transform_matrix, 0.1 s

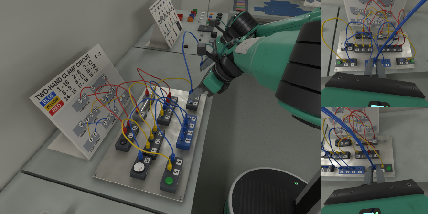R 543 -66 237, 58 12 -81, 20 -98 0, 12. L 534 164 256, 58 -8 -81, -13 -99 0, 12. Base. Camera 444 735 684, 26 -72 -65, -94 -33 -1
right matrix: 0.793 0.198 0.575 0.543 0.161 -0.980 0.116 -0.066 0.587 0.001 -0.810 0.237; gripper: 0.012
left matrix: 0.802 -0.132 0.582 0.534 -0.105 -0.991 -0.080 0.164 0.588 0.003 -0.809 0.256; gripper: 0.012
base: 0.000 0.000 0.000

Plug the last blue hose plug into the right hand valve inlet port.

right matrix: 0.800 0.155 0.579 0.549 0.126 -0.988 0.090 -0.059 0.586 0.001 -0.810 0.192; gripper: 0.000
left matrix: 0.801 -0.149 0.580 0.531 -0.119 -0.989 -0.091 0.164 0.587 0.004 -0.809 0.238; gripper: 0.000
